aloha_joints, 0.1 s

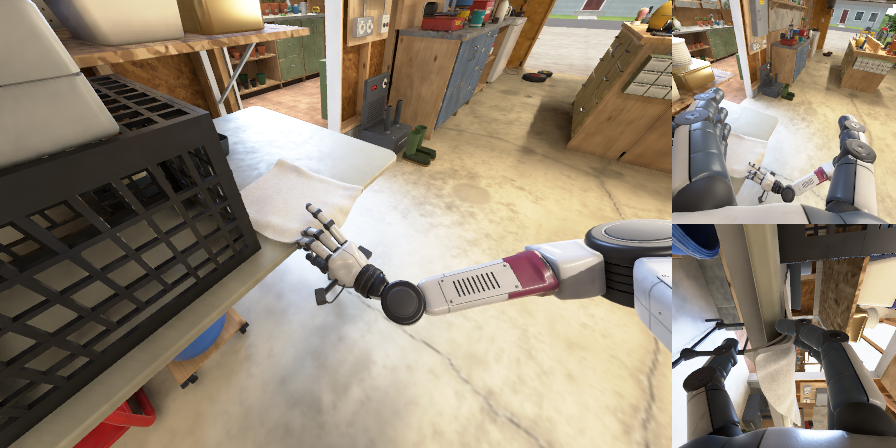R joints 108 40 69 119 -47 48 -65, 674 12 742, 73 68 -4, 3 3 100, 64, tips 0 -64 145, 23 1 141, 0 18 147, -23 78 145. L joints 170 1 143 99 60 114 -28, 477 -59 1360, 89 -41 -21, -42 -91 0, 126, tips 0 76 145, 23 -74 147, 0 -74 147, -23 -74 147. Torso joints 9. Head -7 46. Camera 346 -10 1126, 69 -9 -72, -12 -99 0
[2.963, 0.021, 2.493, 1.720, 1.039, 1.991, -0.485, 1.00, 0.000, 0.076, 0.145, 0.023, -0.074, 0.147, 0.000, -0.074, 0.147, -0.023, -0.074, 0.147, 1.888, 0.691, 1.209, 2.083, -0.827, 0.833, -1.137, 0.51, 0.000, -0.064, 0.145, 0.023, 0.001, 0.141, 0.000, 0.018, 0.147, -0.023, 0.078, 0.145, 0.009, -0.122, 0.798]

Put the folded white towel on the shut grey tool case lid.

[2.963, 0.021, 2.493, 1.720, 1.039, 1.991, -0.485, 1.00, 0.000, 0.076, 0.145, 0.023, -0.074, 0.147, 0.000, -0.074, 0.147, -0.023, -0.074, 0.147, 1.892, 0.695, 1.210, 2.078, -0.828, 0.824, -1.130, 0.51, 0.000, -0.064, 0.145, 0.023, 0.001, 0.141, 0.000, 0.018, 0.147, -0.023, 0.078, 0.145, 0.009, -0.121, 0.798]
